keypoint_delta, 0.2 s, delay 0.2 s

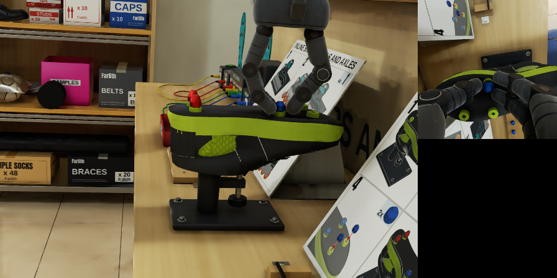R 122 150 818, 0 100 0, -100 0 8, 15, tips 0 -20 177, 15 18 178, -15 18 178. Base. Camera 359, 2 26 97, 100 -7 0

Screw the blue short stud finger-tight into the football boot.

R500500503487500523510500477t500500500i500500500m500500500 B500500500
